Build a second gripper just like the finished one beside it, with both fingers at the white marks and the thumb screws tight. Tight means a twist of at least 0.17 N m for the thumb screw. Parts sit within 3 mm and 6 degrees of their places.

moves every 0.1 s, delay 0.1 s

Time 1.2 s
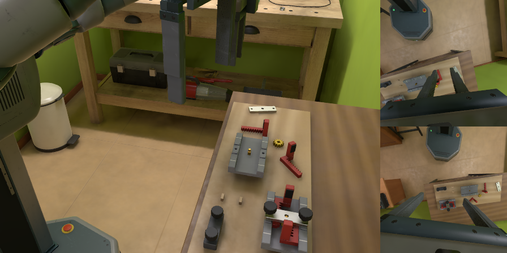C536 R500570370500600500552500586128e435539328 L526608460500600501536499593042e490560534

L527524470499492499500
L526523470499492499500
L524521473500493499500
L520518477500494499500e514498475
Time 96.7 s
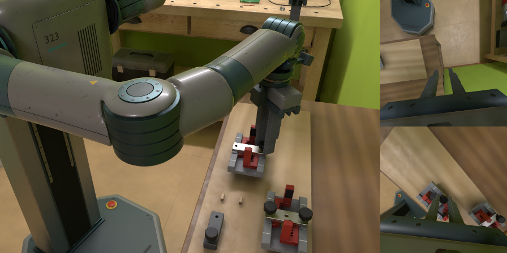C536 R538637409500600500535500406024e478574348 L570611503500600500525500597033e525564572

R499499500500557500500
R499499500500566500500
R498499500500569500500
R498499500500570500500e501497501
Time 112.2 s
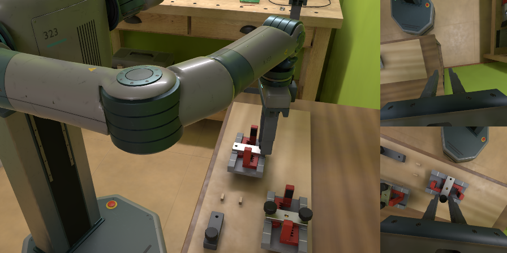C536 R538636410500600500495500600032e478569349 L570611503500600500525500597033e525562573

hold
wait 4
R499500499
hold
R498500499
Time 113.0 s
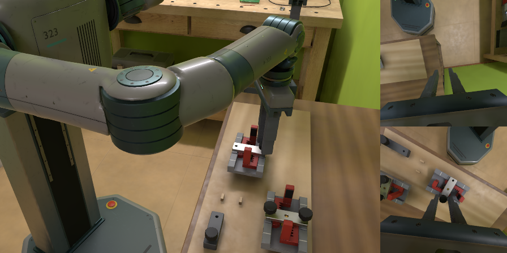C536 R538636410500600500491500600032e478569349 L570611503500600500525500597033e525562573

hold
hold
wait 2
R498499499500500500495
hold
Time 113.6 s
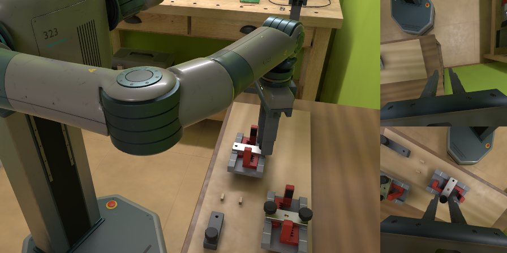C536 R538636410500600500491500600031e478569349 L570611503500600500525500597033e525562573

R498499500500500500495
hold
R499499500500499500495
hold
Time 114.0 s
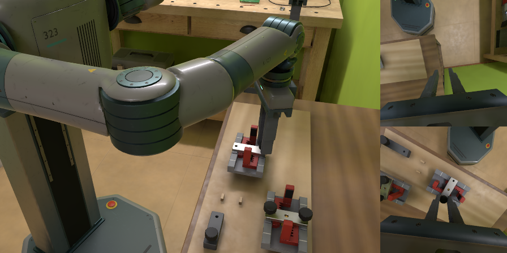C536 R538636410500600500491500600024e478569349 L570611503500600500525500597033e525562573

R498499500500501499500
R498499500500508499500
R498499500500516500500
R498500500501527500500
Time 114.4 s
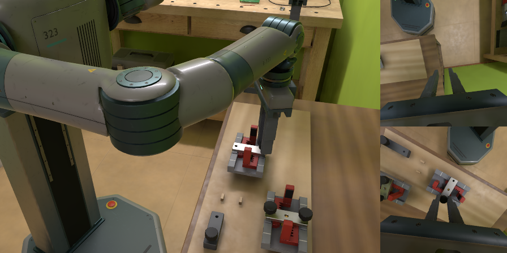C536 R538636410500600500495500600024e478569348 L570611503500600500525500597033e525562573

R498500500501534500500
R498500500500534500500
R498499500500529500500
R498499500500519500500
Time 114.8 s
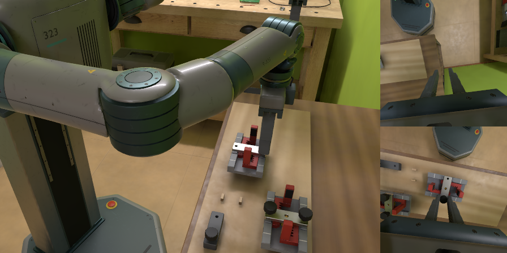C536 R538636410500600500530500595024e478569348 L570611503500600500525500597033e525562573

hold
R498499500500504500500
hold
hold
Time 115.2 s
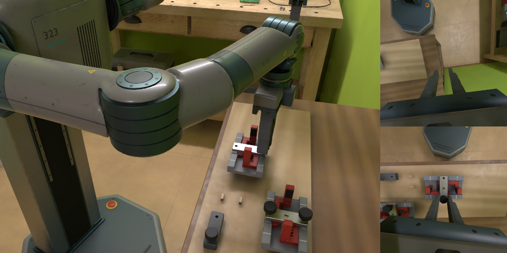C536 R538636410500600500541500591024e478569348 L570611503500600500525500597033e525562573

hold
R498499500500508500500e501498502
R498499500500516500500
R498500500500522500500
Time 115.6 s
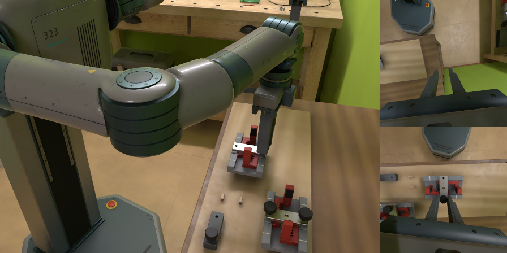C536 R538636409500600500545500589024e478569348 L570611503500600500525500597033e525562573

R498500500500523500500
R498500500500517500500
hold
hold
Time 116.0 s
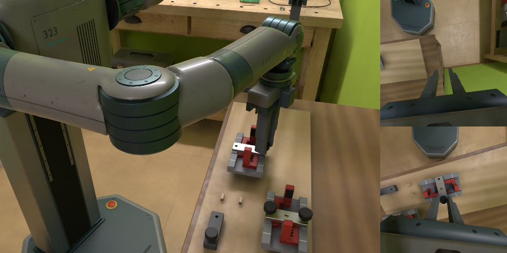C536 R538636410500600500564500577024e478569348 L570611503500600500525500597033e525562573

hold
hold
R499500499500501500504
hold
R499500499500507500500
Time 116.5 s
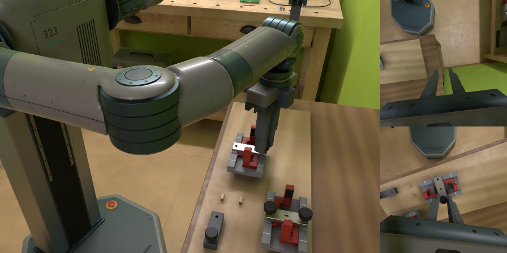C536 R538636410500600500565500576024e478569348 L570611503500600500525500597033e525562573

R499499499500514500500
R499499499500519500500
R499499499500520500500e500498501
R498499499500514500500
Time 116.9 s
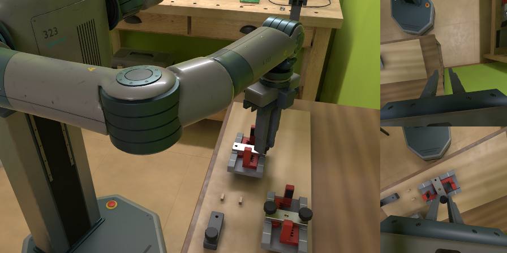C536 R538636409500600500577500563024e478569348 L570611503500600500525500597033e525562573

hold
hold
hold
hold
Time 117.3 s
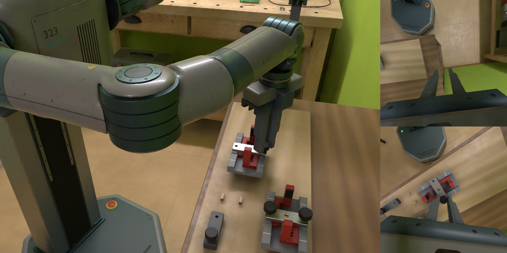C536 R538636409500600500581500558024e478568348 L570611503500600500525500597033e525562573

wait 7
R498499499500501500515
R498499499500501500511
hold
R499499500
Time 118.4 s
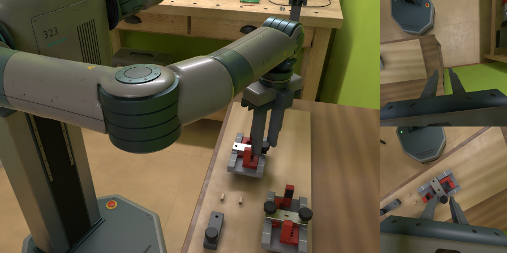C536 R538637409500600500582500557035e478568348 L570611503500600500525500597033e525562573

hold
hold
hold
R499497500500499499500
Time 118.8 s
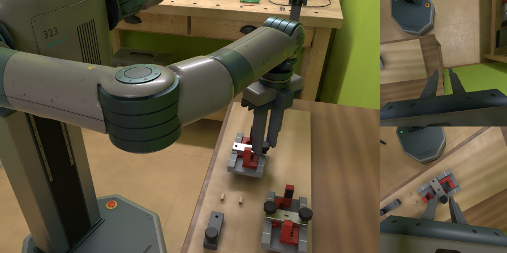C536 R538637409500600500582500557035e478568348 L570611503500600500525500597033e525562573

R499495500500498499500
R499490500500496499500
R498484500500495500500
R498478499500493500500
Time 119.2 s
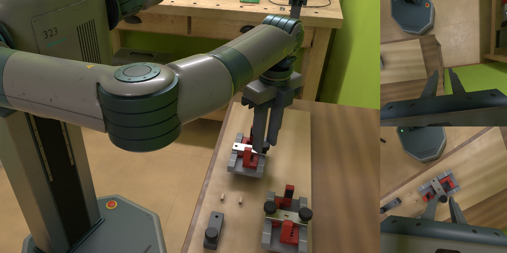C536 R538634409500600500580500560035e478567348 L570611503500600500525500597033e525562573

R498475499500492500500
R497478498500489500500
R497482497500487500500
R496488495500485500500
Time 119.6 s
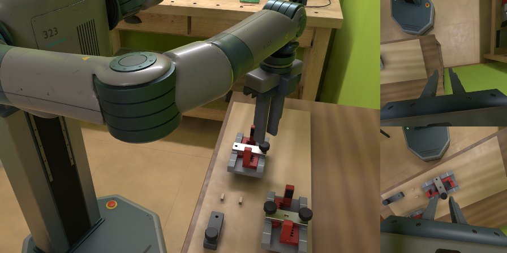C536 R538627409500600500572500569035e477563348 L570611503500600500525500597033e525562573

R496492494500483500504
R494495492500480500500
R493496489500478500500
R490496486500477500500e493499488
